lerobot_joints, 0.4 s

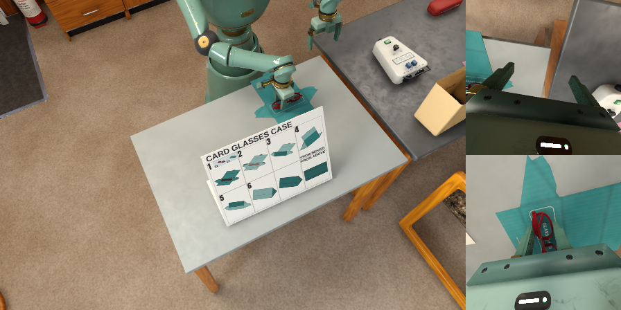R joints 60 7 -65 62 81 -106 -8, 532 -54 32, 1 0 -100, -100 0 -1, 37. L joints 50 53 -64 123 91 -110 93, 392 229 103, 9 -1 -100, 9 100 0, 110. Torso joints 325. Base. Camera 1249 -551 1201, -45 17 -88, 45 89 -6
{"right_j1.pos": 59.7, "right_j2.pos": 6.7, "right_j3.pos": -65.0, "right_j4.pos": 62.2, "right_j5.pos": 81.5, "right_j6.pos": -105.6, "right_j7.pos": -8.4, "right_grip.pos": 33, "left_j1.pos": 50.2, "left_j2.pos": 52.9, "left_j3.pos": -63.7, "left_j4.pos": 123.0, "left_j5.pos": 91.4, "left_j6.pos": -110.0, "left_j7.pos": 93.0, "left_grip.pos": 100, "t1.pos": 325.1, "forward.pos": 0.0, "left.pos": 0.0, "turn_left.pos": 0.0}

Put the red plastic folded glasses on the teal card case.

{"right_j1.pos": 59.5, "right_j2.pos": 6.5, "right_j3.pos": -65.1, "right_j4.pos": 61.9, "right_j5.pos": 81.0, "right_j6.pos": -105.0, "right_j7.pos": -8.6, "right_grip.pos": 29, "left_j1.pos": 50.2, "left_j2.pos": 52.9, "left_j3.pos": -63.7, "left_j4.pos": 122.9, "left_j5.pos": 91.4, "left_j6.pos": -110.0, "left_j7.pos": 92.9, "left_grip.pos": 100, "t1.pos": 325.1, "forward.pos": 0.0, "left.pos": 0.1, "turn_left.pos": 0.0}
